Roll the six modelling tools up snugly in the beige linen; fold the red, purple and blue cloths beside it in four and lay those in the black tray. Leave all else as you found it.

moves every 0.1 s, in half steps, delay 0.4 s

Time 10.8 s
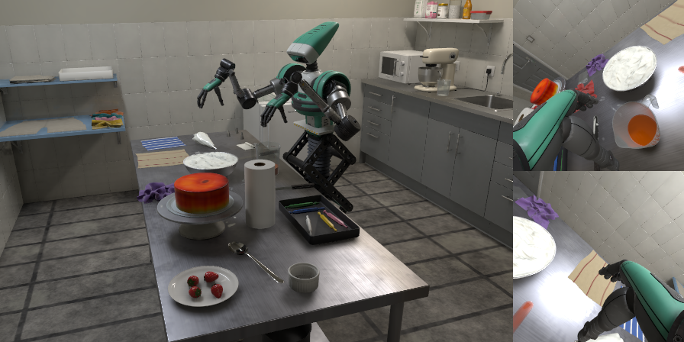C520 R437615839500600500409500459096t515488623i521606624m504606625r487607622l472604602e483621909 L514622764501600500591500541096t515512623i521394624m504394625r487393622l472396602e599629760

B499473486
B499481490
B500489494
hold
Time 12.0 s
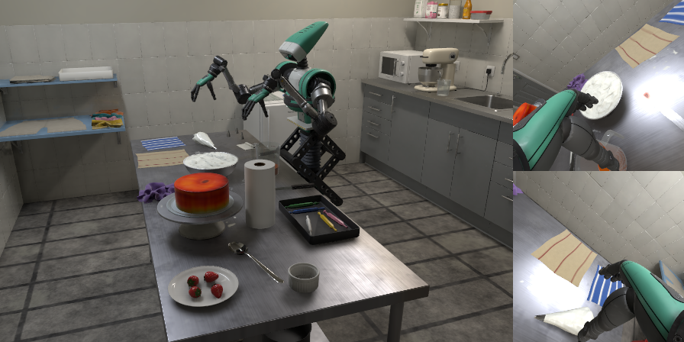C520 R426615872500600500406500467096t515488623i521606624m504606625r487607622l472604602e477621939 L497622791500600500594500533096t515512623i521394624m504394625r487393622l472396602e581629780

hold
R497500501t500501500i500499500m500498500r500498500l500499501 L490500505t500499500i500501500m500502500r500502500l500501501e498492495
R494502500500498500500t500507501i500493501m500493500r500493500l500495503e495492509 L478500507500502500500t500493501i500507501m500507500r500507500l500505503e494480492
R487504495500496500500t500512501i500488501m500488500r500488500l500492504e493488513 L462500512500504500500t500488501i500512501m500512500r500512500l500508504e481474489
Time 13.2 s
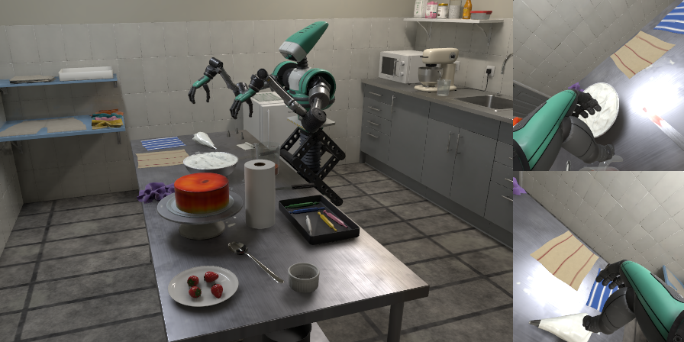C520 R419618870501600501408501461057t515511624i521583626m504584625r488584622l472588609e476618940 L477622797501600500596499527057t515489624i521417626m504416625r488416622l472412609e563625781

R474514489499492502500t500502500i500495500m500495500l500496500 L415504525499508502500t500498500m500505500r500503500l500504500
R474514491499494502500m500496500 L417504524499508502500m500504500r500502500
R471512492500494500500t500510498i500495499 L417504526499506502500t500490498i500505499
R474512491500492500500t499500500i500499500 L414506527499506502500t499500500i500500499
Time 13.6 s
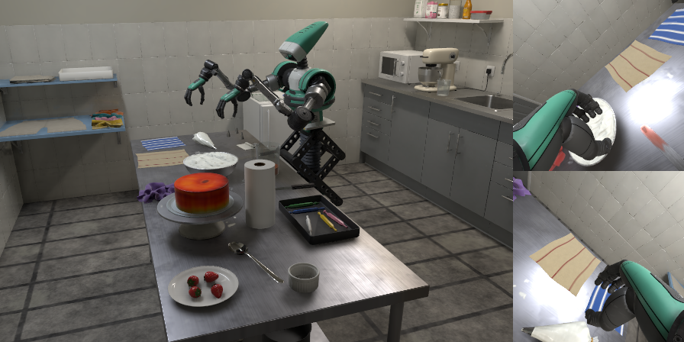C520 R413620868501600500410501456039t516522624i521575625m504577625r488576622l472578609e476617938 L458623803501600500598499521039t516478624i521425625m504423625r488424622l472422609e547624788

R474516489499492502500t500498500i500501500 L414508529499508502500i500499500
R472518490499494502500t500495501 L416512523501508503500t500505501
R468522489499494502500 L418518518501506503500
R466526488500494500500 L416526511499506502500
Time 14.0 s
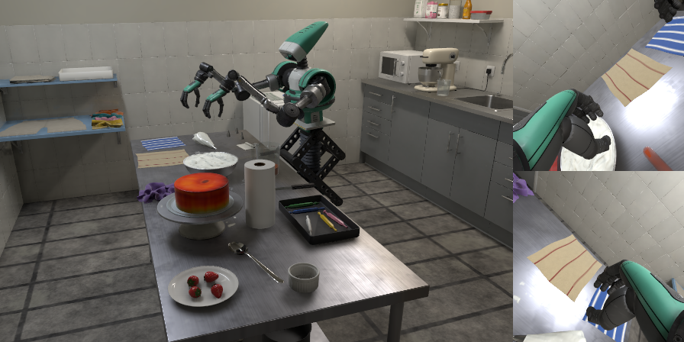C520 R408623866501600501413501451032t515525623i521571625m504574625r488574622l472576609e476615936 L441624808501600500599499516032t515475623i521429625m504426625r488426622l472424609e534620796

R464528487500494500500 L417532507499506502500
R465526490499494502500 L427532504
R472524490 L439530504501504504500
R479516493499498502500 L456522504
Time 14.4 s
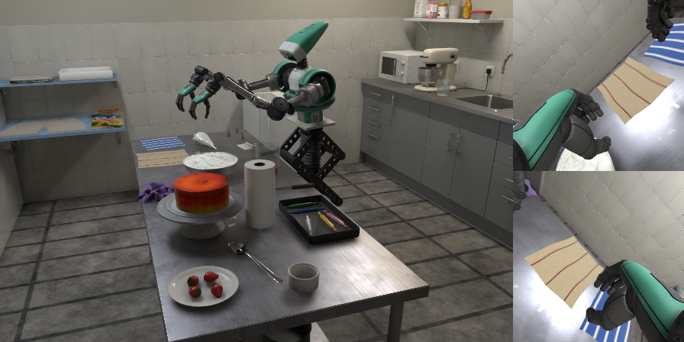C520 R401628863500600501415501447038t515520624i521573625m504574625r488574622l472576609e476612932 L423627812501600500599499511038t515480624i521427625m504426625r488426622l472424609e523614806

R487508495 L473514503499502502500
R494502498 L487508502
hold
hold
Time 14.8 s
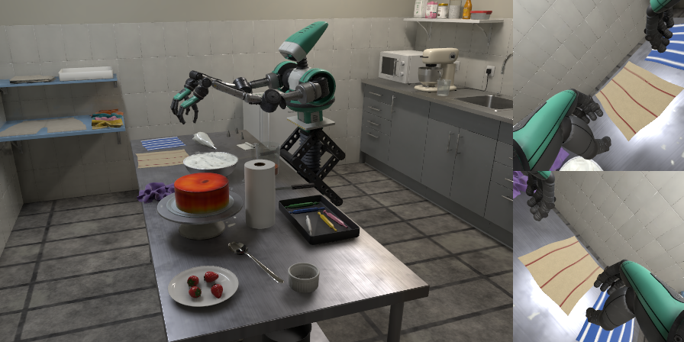C520 R395633861500600501417501444038t515520624i521573625m504574625r488574622l472576609e477608927 L410633813501600500600499508038t515480624i521427625m504426625r488426622l472424609e515606817

hold
R500502500
R498510499e499510497 L502508501e502518494
R498526499e498530495 L502524501e498540493
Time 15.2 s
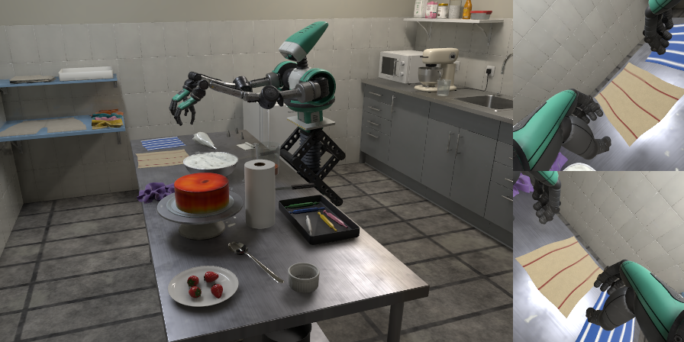C520 R394634861500600500417500444038t515520624i521573625m504574625r488574622l472576609e477607926 L408634813500600500600500507038t515480624i521427625m504426625r488426622l472424609e514604819

R498542499501498498500e493552495 L501544498e496560494
R498552499e492566499 L498552499501500498500e493570495
R498560499501500498500e491574501 L498560499e491574495
R498550499e489572500 L499550502e492570493
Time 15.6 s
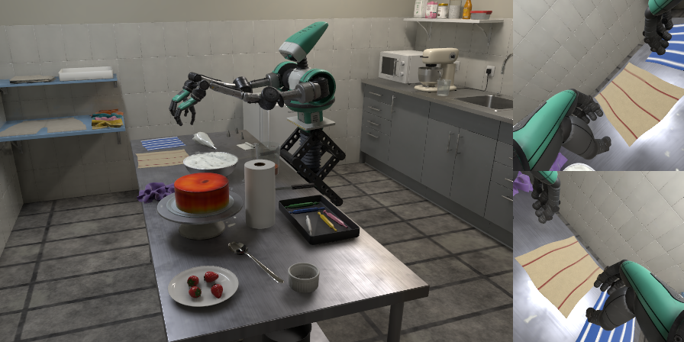C520 R394637861500600500417500444038t515520624i521573625m504574625r488574622l472576609e477610926 L409637813500600500600500508038t515480624i521427625m504426625r488426622l472424609e514608818

R500544500e489568500 L500544500e493568491
R502540501e489568500 L502542501e493566491
R502540501e489566500 L502540501e493564491
R500540500e489564500 L500540500e492564493
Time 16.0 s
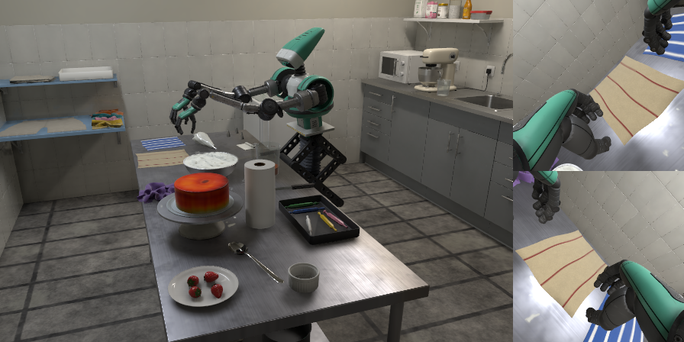C520 R393649861501600501417501444038t515520624i521573625m504574625r488574622l472576609e475625926 L408649813501600500600499508038t515480624i521427625m504426625r488426622l472424609e513623817

R500542500e487564500 L500540500e490564492
R500540500e487566500 L502540501e490566492
R502536501e488566498 L502536501e489566494
R502526501e487562495 L502528501e487562495
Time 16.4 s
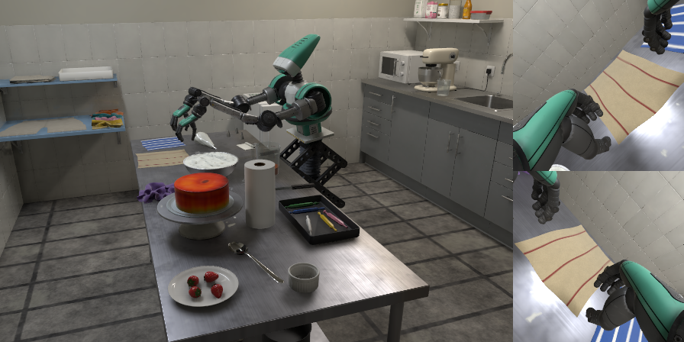C520 R393657861501600501417501444038t515520624i521573625m504574625r488574622l472576609e473639926 L408658813501600500600499508038t515480624i521427625m504426625r488426622l472424609e511637815

R504512501499500502500e487550493 Le486548497
R504498501e493524495 L502498501499500502500e492524499
L504488501
hold
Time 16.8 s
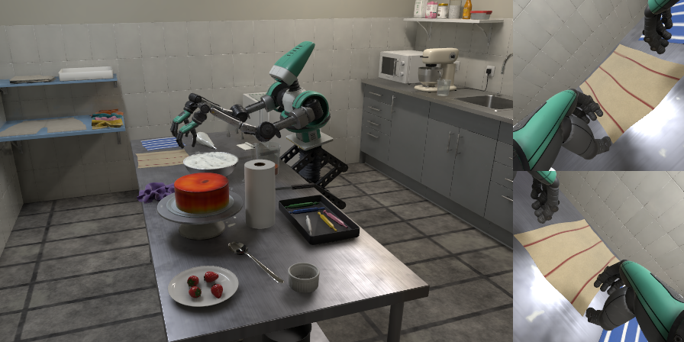C520 R393665861501600501417501444038t515520624i521573625m504574625r488574622l472576609e470652926 L408666813501600500600499508038t515480624i521427625m504426625r488426622l472424609e509651814

hold
hold
R497508497 L496510501
R493514495 L492514499
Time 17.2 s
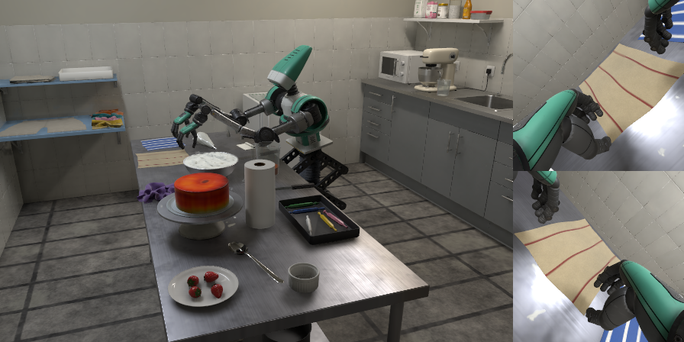C520 R394665861500600500417500444038t515520624i521573625m504574625r488574622l472576609e469656925 L409665813500600500600500508038t515480624i521427625m504426625r488426622l472424609e508654814

R487524493 L486524497
R484532492 L480534495
R482540492 L477542494
R482544490 L477546494
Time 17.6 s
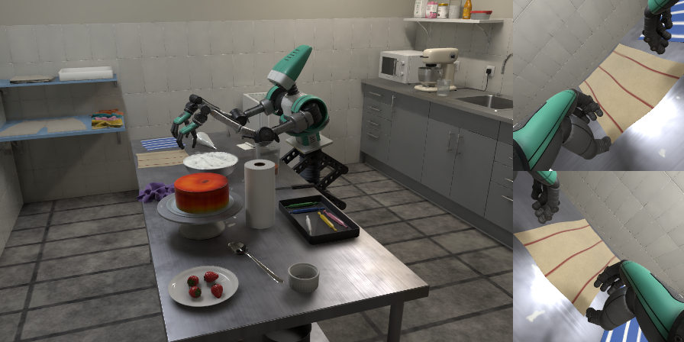C520 R393666861500600500417500444038t515520624i521573625m504574625r488574622l472576609e469655925 L408666813500600500600500508038t515480624i521427625m504426625r488426622l472424609e508654814

R484542490 L480544495500500500500
R490538492 L486540497
R493532495 L494530500
R498526499 L498524499
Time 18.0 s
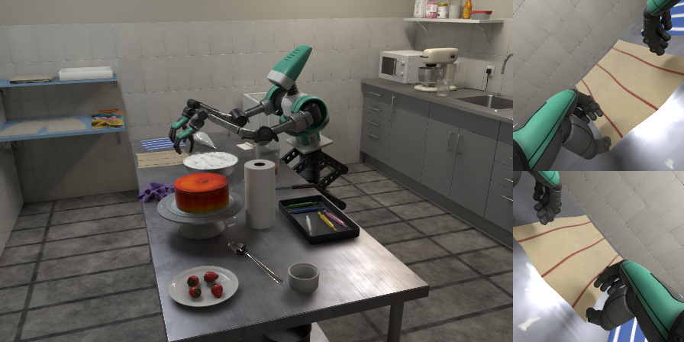C520 R389674859500600500417500444038t515520624i521573625m504574625r488574622l472576609e470655923 L403674812500600500600500508038t515480624i521427625m504426625r488426622l472424609e507654816

R500516500 L500516500
R502512501 L500512500
hold
hold
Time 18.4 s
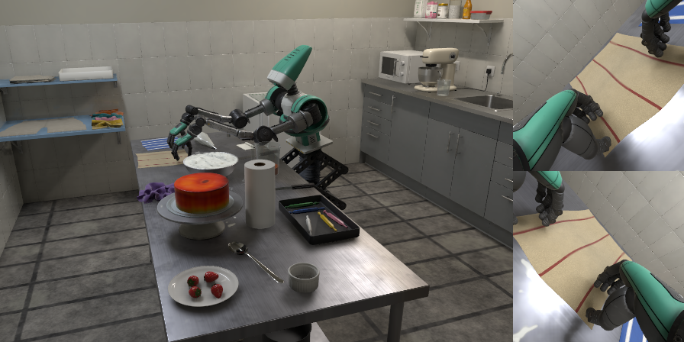C520 R388681858500600500417500444038t515520624i521573625m504574625r488574622l472576609e470656922 L401682811500600500600500507038t515480624i521427625m504426625r488426622l472424609e506654817

hold
hold
hold
R500502500
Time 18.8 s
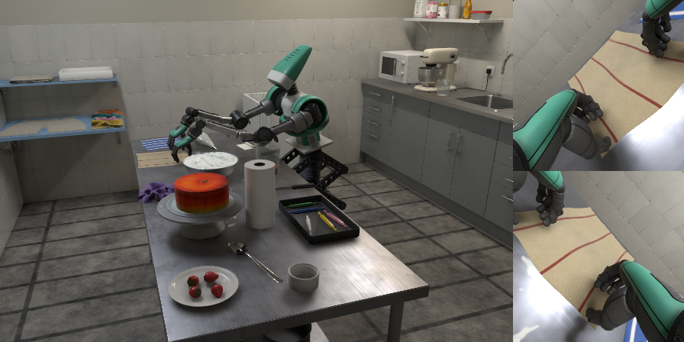C520 R388683858500600500417500444038t515520624i521573625m504574625r488574622l472576609e471657922 L401683812500600500600500507038t515480624i521427625m504426625r488426622l472424609e507655817

R500504500 L500504500
R502506501 L500506500
R502506501 L502508501
R500508500 L502506501
L501508498
R500510500 L501510498
hold
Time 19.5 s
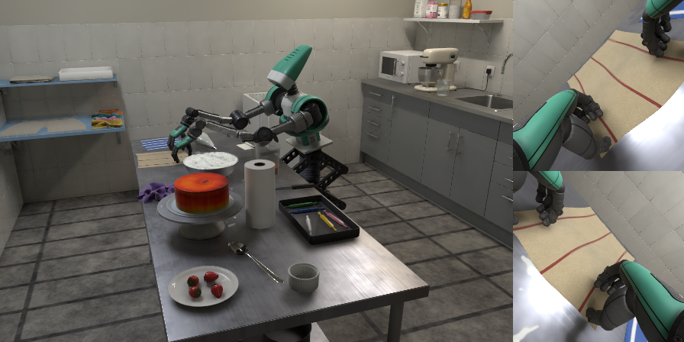C520 R388683858500600500417500444038t515520624i521573625m504574625r488574622l472576609e471657923 L401683812500600500600500507038t515480624i521427625m504426625r488426622l472424609e507655817

hold
hold
L498510499
hold
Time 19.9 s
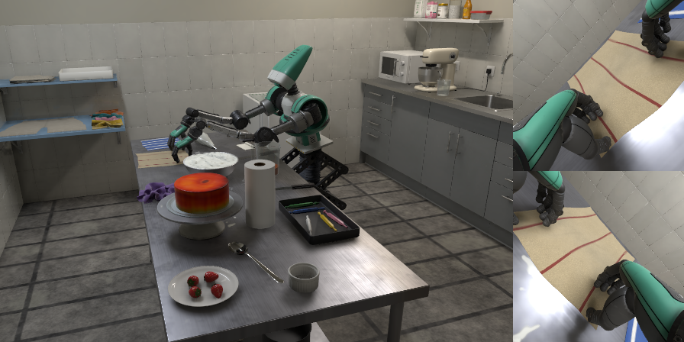C520 R388683858500600500417500444038t515521624i521573625m504574625r488574622l472576609e471657922 L401684812500600500600500507038t515479624i521427625m504426625r488426622l472424609e507656817

hold
Rt501502500i500498500m500498500r500497500l500497500 Lt500498500i500502500m500502500r500503500l500503500
Rt500504500i500496500m500496500r500495500l500495500 Lt500496500i500505500m500504500r500505500l500505500
Ri500496500m500496500r500495500l500495500 Lm500504500r500505500l500505500
Rt500504500i500495500m500496500r500495500l500495500 Lt500496500i500505500m500504500r500505500l500505500
Rt501504500i500495500m500496500r500495500l500495500 Lt500496500i500505500m500504500r500505500l500505500
Ri500495500m500496500r500495500l500495500 Lt500496500i500505500m500504500r500505500l500505500
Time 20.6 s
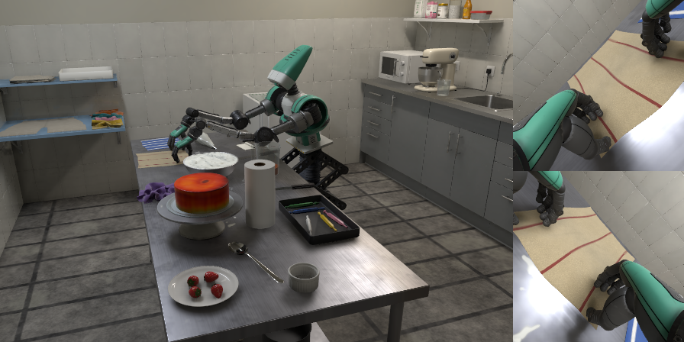C520 R388683858500600500417500444036t515521624i521573625m504573625r488572622l472574609e471657922 L401684812500600500600500507037t515479624i521427625m504427625r488428622l472426609e507655817

Rt501504500i500495500m500496500r500495500l500495500 Lt500496500i500505500m500504500r500505500l500505500
R499510502501500498500i500495500m500496500r500495500l500495500 Lt500496500i500505500m500504500r500505500l500505500
Rt500504500i500494500m500496500r500495500l500494500 Lt500496500i500505500m500504500r500505500l500506500
Rt500504500i500494499m500496500r500495500l500494500 L501510498t500495500i500505500m500504500r500505500l501506500
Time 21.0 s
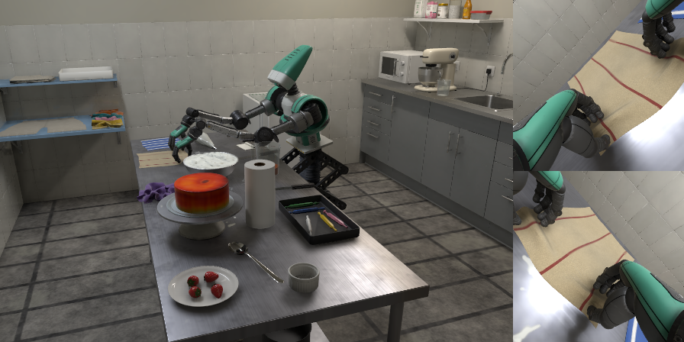C520 R388683858500600500417500444027t515525624i521568625m504567625r488566622l472567609e471657922 L401684812500600500600500507027t515475624i521433625m504433625r488434622l472432609e507655817

Rt500504500i500493499m500496500r500494500l501494500 Lt500495500i500506500m500504500r500505500l501506500
Rt500504500m500496500r500494500l501494500 L501510498501500498500t500495500i500506500m500504500r500505500l500506500
R497510501t500504500i500496500m500496500r500494500l500494500 Lt500495500i500506500m500504500r500505500l500505500
Rt500504500i500496500m500496500r500494500l500494500 Lt500495500i500506500m500504500r500506500l500505500
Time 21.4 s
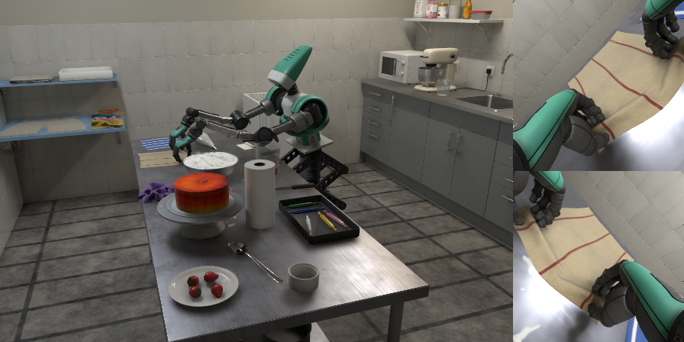C520 R388683857500600500418500443017t515530624i521562626m504562625r488559622l472560609e471658922 L401683812500600500600500507017t515471624i521439626m504438625r488441622l472440609e507656817

Rt500504500i500496500m500496500r500494500l500495500 Lt500495500i500506499m500504500r500506500l500505500
Rt500504500i500496500m500495500 Lt500495500i500507499m500504500r500505500
Rt500504500i500496500m500495500 Lt500495500i500506499m500504500
Rt500504500i500496500m500495500 L499512497t500494500m500505500
